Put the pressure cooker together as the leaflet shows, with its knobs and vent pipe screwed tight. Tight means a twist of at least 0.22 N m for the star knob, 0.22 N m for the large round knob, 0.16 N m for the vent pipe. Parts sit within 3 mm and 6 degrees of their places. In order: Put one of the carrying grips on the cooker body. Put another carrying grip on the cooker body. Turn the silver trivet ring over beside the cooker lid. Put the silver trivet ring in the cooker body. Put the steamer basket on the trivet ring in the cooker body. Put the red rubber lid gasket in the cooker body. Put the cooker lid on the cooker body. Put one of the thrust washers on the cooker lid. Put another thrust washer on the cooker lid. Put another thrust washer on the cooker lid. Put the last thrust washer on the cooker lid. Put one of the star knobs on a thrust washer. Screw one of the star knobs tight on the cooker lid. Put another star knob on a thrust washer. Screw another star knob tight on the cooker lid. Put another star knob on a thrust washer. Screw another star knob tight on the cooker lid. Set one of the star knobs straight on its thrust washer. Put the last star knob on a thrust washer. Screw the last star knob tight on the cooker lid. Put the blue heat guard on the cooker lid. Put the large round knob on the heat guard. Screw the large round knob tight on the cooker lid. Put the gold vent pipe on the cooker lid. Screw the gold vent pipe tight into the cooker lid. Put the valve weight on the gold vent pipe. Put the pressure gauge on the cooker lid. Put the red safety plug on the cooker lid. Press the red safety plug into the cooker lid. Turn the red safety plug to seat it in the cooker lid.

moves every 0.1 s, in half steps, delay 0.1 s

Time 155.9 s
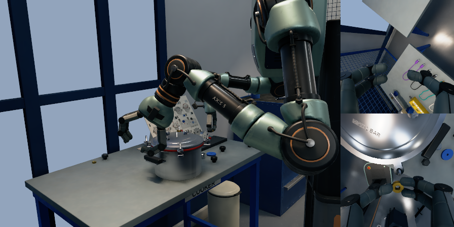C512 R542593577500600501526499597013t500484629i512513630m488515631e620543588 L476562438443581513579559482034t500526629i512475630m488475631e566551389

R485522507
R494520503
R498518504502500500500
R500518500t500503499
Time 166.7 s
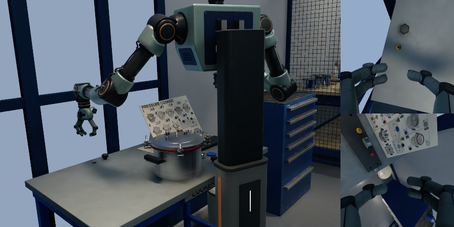C512 R570563691473581552465441573034t500474629i512525631m488525631e635553613 L391604617500600501587500451034t500526629i512475630m488475631e441541554

L510504503500502500500
L519510512500504500500
L526518518500506500500
L528522519
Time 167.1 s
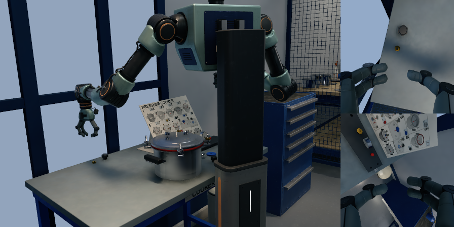C512 R570562691473581552465441573034t500474629i512525631m488525631e635553613 L393605618500600501586500450034t500526629i512475630m488475631e442542555

L521522512500504500500
R502498498 L510516505
L504508500
L502502498
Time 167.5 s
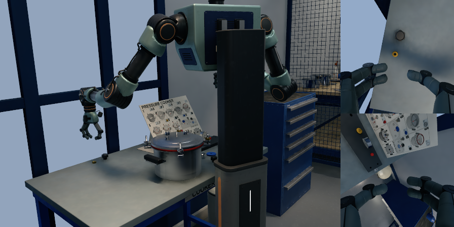C512 R570563691473581552465441573034t500474629i512525631m488525631e635553613 L397610621500600500585500447034t500526629i512475630m488475631e445545558

hold
hold
R502500498
R502508498e498510500 L502506498e500510500
R502524498e498526502 L502522498e500526500
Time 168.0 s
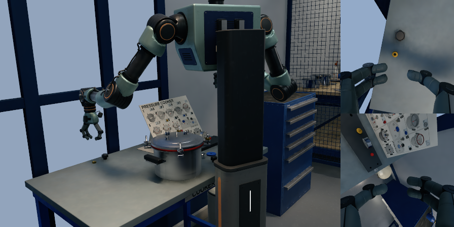C512 R570563691473581552465441573034t500474629i512525631m488525631e635553613 L397610621500600501585500447034t500526629i512475630m488475631e445545558

R502540498e498540500 L502540498e502540502
R502550498e497546494 L500550500e502544504
R502552498e497546494 L500552500e502546504
R502546498e496546498 L500546498e502546502
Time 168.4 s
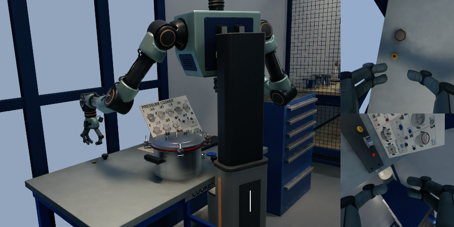C512 R570571691473581552465441573034t500474629i512525631m488525631e635560612 L397618621500600501585500448034t500526629i512475630m488475631e445552558

R502542498e498544500 L502540498e500544500
R502540498e498544504 L502538498e500544500
R502528498e499540512 L502528498e498542498
Re499526512 Le498526498
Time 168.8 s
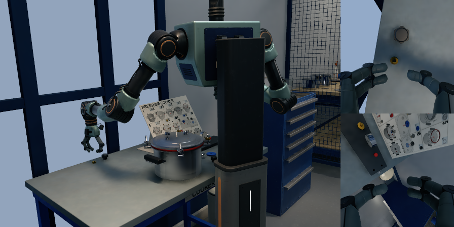C512 R570580691473581552465441573034t500474629i512525631m488525631e635569612 L397628621500600501585500447034t500526629i512475630m488475631e445561558

hold
hold
hold
hold
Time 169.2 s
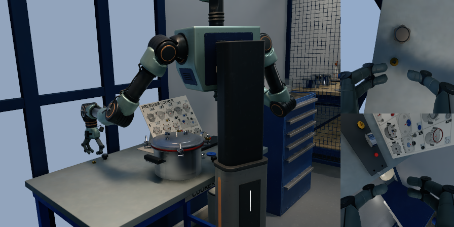C512 R570582691473581552465441573034t500474629i512525631m488525631e635573613 L397629621500600501585500448034t500526629i512475630m488475631e445564558

L498516502
L495532506
L495544506
L498546502502498502500
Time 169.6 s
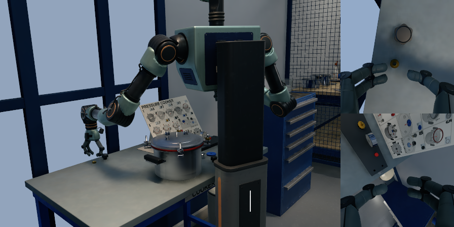C512 R570582691473581552465441573034t500474629i512525631m488525631e635573613 L396633621501600501585500448034t500526629i512475630m488475631e446565560

L500540500
L500526498500500502500
L500510498
hold
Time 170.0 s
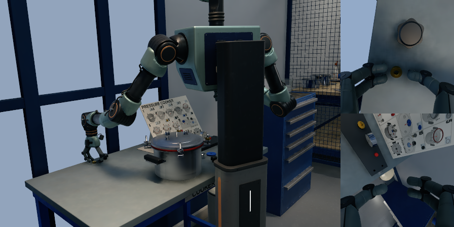C512 R570582691473581552465441573034t500474629i512525631m488525631e635572613 L395641622500600501585501448034t500526629i512475630m488475631e447565563

hold
Lt500496500i500504500m500504500
Lt500495500i500505500m500505500
Li500505500m500505500
Lt500497500i500505500m500505500
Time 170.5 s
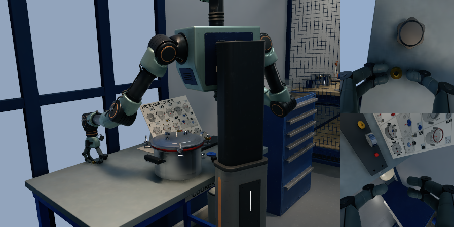C512 R570582691473581552465441573034t500474629i512525631m488525631e635572613 L396642622500600501585501448029t500523629i512478630m488478631e447565564

Li500505500m500505500
Lt500498500i500505500m500505500
Lt500497500i500505500m500505500
Lt500496500i500505500m500505500
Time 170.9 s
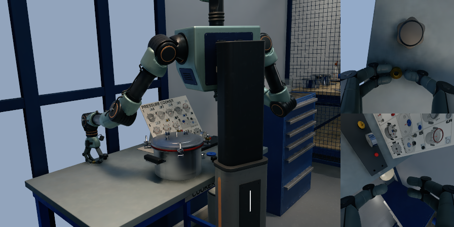C512 R570582691473581552465441573034t500474629i512525631m488525631e635572613 L396642622500600501585501448020t500520629i512483630m488483631e447565564

Lt500496500i500505500m500505500
Lt500501500i500501500m500501500
Lt500499499i500501499m500502499
Lt500496498i500502498m500503498
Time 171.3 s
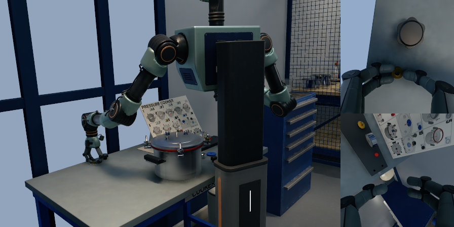C512 R570582691473581552465441573034t500474629i512525631m488525631e635572613 L396642622500600501585501448015t500519630i512487631m488487631e447565564

Lt500495497i500503498m500504497
hold
Lt500494498i500505498m500505498
hold
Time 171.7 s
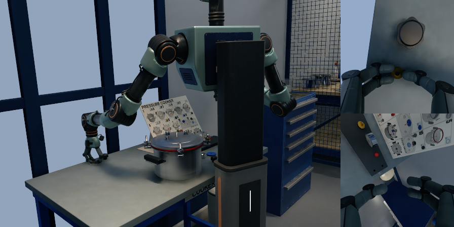C512 R570582691473581552465441573034t500474629i512525631m488525631e635572613 L396642622500600501585501448014t500518629i512487630m488487631e447565564

hold
L500500500t500495498m500506497
hold
hold
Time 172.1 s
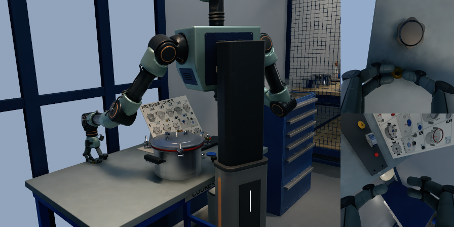C512 R570582691473581552465441573034t500474629i512525631m488525631e635572613 L395642622500600501585501448013t500517629i512487631m488487631e447565564

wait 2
R500494498 L500496498
R500482498e496484500 L502482498e500482500
R502466498e498466498 L500464498e500464502
R502452498e500454502 L500450498e500454502
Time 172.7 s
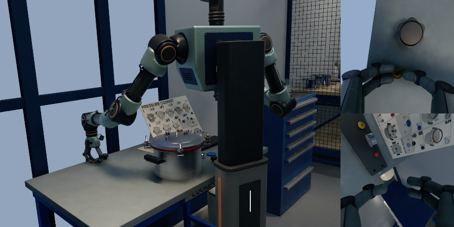C512 R570581691473581552465442573034t500474629i512525631m488525631e635572614 L395640622500600501585501448013t500517629i512487631m488487631e447564564

R504444498e501454510 L502444498e498456498
R502446498e499456508 L502446498e498456498
R502454498e498458504 L502452498e500456500
R500458500e496458498 L502458500e500456504
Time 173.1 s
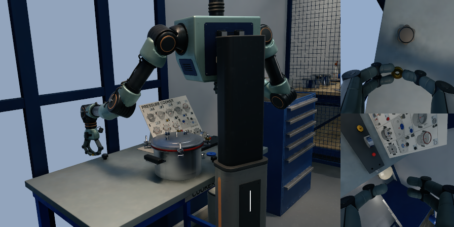C512 R570570691473581552465441573034t500474629i512525631m488525631e636562615 L395630622500600501585501448013t500517629i512487631m488487631e447555563

R502464500e497460494 L500462500e501456506
R502474498e495464490 L500472500e501460508
L502486498
hold
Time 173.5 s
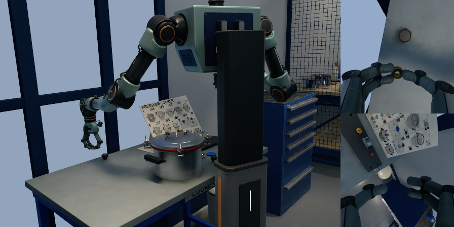C512 R570563691473581552465441573034t500474629i512525631m488525631e635553613 L395622622499600501585501448013t500517629i512487631m488487631e447546564

R502498498
hold
hold
L509488491500502500500
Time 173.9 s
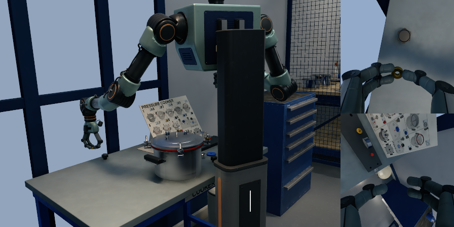C512 R570562691473581552465441573034t500474629i512525631m488525631e635553613 L395622622500600501585501448013t500517629i512487631m488487631e447545564

L516478481500506500500
L525464468500514500500
L534452459500522500500
L545436448500538500500
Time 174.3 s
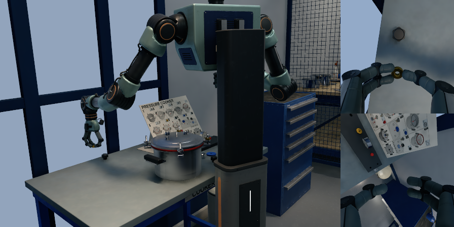C512 R570562691473581552465441573034t500474629i512525631m488525631e635553613 L398618619499600501583501444013t500517629i512487631m488487631e448546557

L552426440500550498500
L554420435500556498500
L552422436500552498500
L549430444500542498500
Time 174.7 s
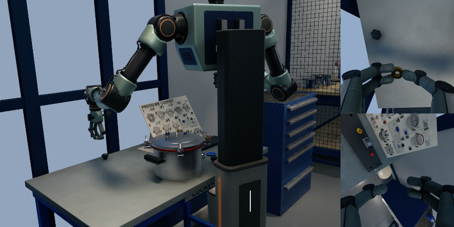C512 R570562691473581552465441573034t500474629i512525631m488525631e635553613 L408604607499600501561501421013t500517629i512487631m488487631e445543536

L542444456500530498500
L533458467500518498500
L522470478
L511482487
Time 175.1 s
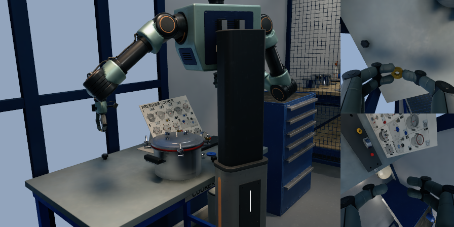C512 R570562691473581552465441573034t500474629i512525631m488525631e635553613 L417592597500600501540502408013t500517629i512487631m488487631e436528520

L505492494
hold
hold
hold
Lt500496499i500505497m500506496 B496494502
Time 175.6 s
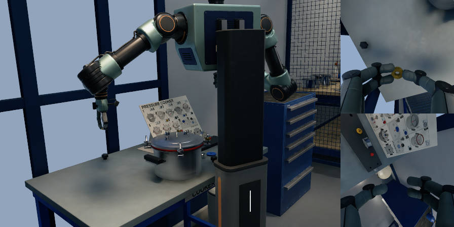C512 R570562691473581552465441573034t500474629i512525631m488525631e635553613 L418590596500600501540501408013t500517629i512487631m488487631e434523518

B488483505
L506496499 B479471509
B473460512
B468453514
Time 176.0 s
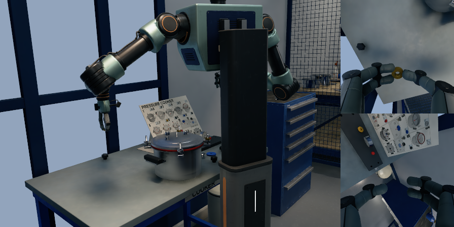C512 R573562690473581551463442573034t500474629i512525631m488525631e643552613 L423591593501600501541501409013t500518630i512488631m488487631e441523515

B465449515
B464448516
B467452515
B471457513
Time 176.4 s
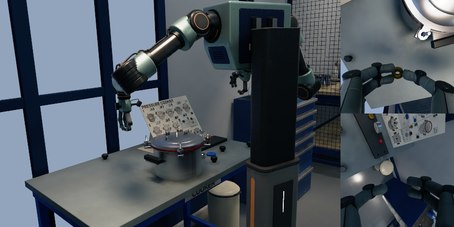C512 R596562687470581550461441571034t500474629i512525631m488525631e665552614 L450590583500600501545501411013t500518630i512488631m488487631e468523507

B478467510
B484477507
B492489504
hold
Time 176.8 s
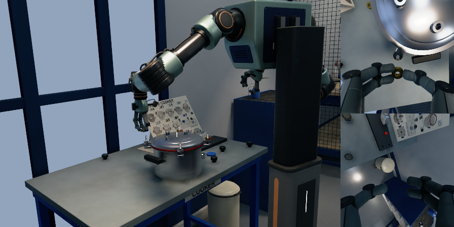C512 R610562686468581549459441570034t500474629i512525631m488525631e680553614 L467590578500600501548501412013t500518630i512488631m488487631e488523502

hold
hold
hold
hold
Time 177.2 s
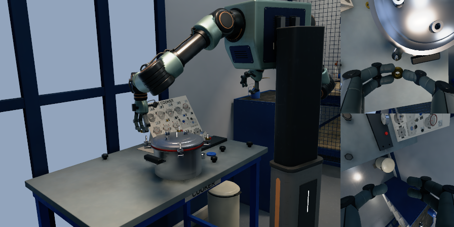C512 R608562686468581549458441569034t500474629i512525631m488525631e681553614 L466591577501600501548501412013t500518630i512488631m488487631e489523501

hold
hold
hold
hold
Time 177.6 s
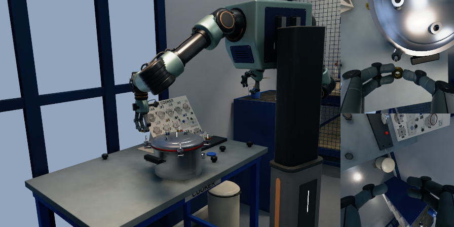C512 R610562686468581549458441569034t500474629i512525631m488525631e681553614 L467590577500600501548501412013t500518630i512488631m488487631e489523501

hold
L494500497
L488502495500498500500
L490506495
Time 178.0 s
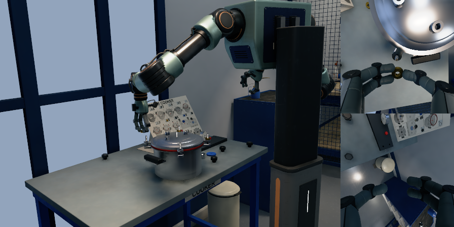C512 R609562686468581549458441570034t500474629i512525631m488525631e681553614 L466591577501600501548501412013t500518630i512488631m488487631e489523501

L494510497
hold
hold
hold
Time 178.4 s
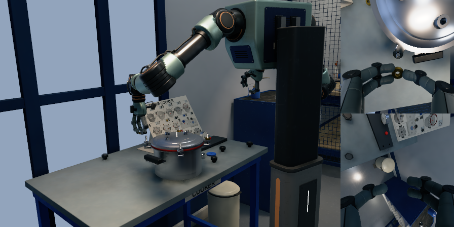C512 R609562686468581549458441570034t500474629i512525631m488525631e681553614 L464592577501600501549501413013t500518630i512488630m488487631e490525502

hold
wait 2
L518500506498500502500
L531502513
L531506515496500502500
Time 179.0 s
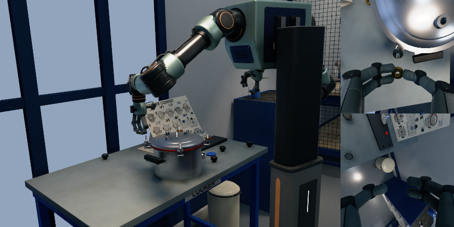C512 R609562686468581549458441569034t500474629i512525631m488525631e681553614 L465592577500600501549501413013t500518630i512488630m488487631e491526502

L521510512
L513510507
L506508501
L502508498
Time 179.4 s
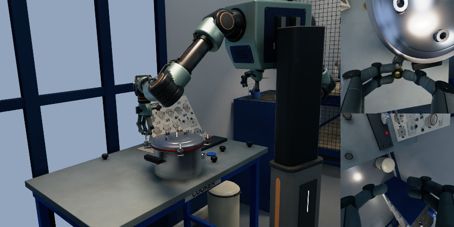C512 R609562686468581549458441570034t500474629i512525631m488525631e681553614 L470595580500600499549499413013t500518630i512488630m488487631e496535506

L500510498
L502512498
L504514500i500504498
L502516500
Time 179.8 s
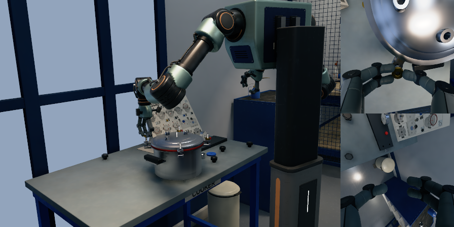C512 R609562686468581549458441569034t500474629i512525631m488525631e681553614 L470597580500600499549499413013t500518630i512488630m488487631e498536507

L502516498
L502516498
L502516498
L502510498
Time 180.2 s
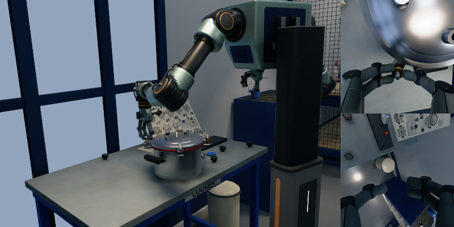C512 R609562686468581549458441570034t500474629i512525631m488525631e681553614 L470601580500600499549499413013t500518630i512488630m488487631e500539508

hold
hold
hold
Lt500497499i500502499m500503498
Lt500500499i500501500m500501500
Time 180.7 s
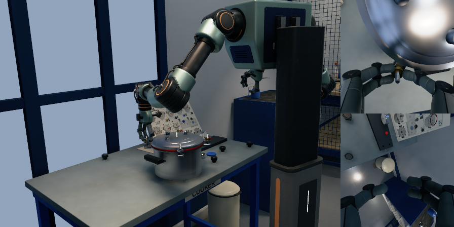C512 R609562686468581549458441570034t500474629i512525631m488525631e681553614 L470602580500600499549499413013t500518630i512488630m488487631e501540508

Lt500502500i500498500m500498500
Lt500503500i500497500m500497500
Lt500504501i500495500m500496500
Lt500504500i500493500m500494500
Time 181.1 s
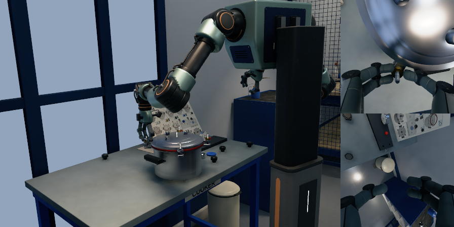C512 R609562686468581549458441570034t500474629i512525631m488525631e681553614 L470602580500600499549499413017t500520630i512486631m488485631e501540508

Lt500501500
hold
hold
hold
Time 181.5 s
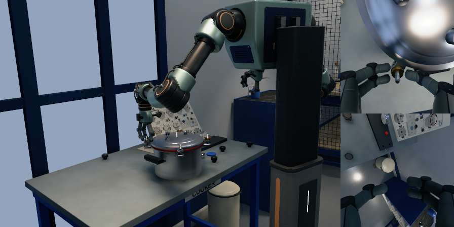C512 R609562686468581549458441570034t500474629i512525631m488525631e681553614 L470602580500600499549499413025t500522630i512480631m488480631e501540508

L502492498
L502480498
L502466502
L505454509
L513454533500496500500
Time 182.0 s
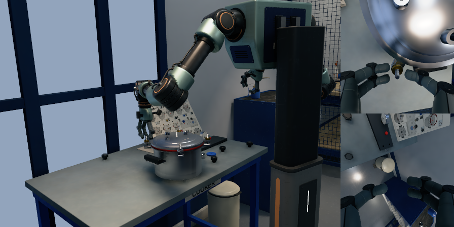C512 R609562686468581549458441570034t500474629i512525631m488525631e681553614 L470599580499600499549499413025t500522630i512479631m488479631e499538507

L522466566500488502500
L530488591500478500500
L533504599500470500500
L533516599500464500500
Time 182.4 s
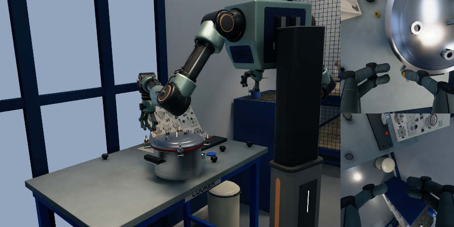C512 R609562686468581549458441569034t500474629i512525631m488525631e681553614 L473592592499600499556500417025t500522630i512479631m488479631e504547521

L533520599502460502500
L532524595502456502500
L530524595502454502500
L528528595502452500500
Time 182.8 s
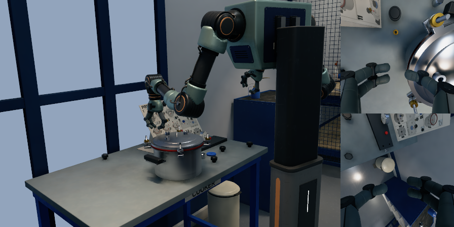C512 R609562686468581549458441570034t500474629i512525631m488525631e681553614 L480597614500600499577500437025t500522630i512479631m488479631e519556547

L527532597502452500500
L525548585502452500500
L521568560502454502500
L518584522502460502500
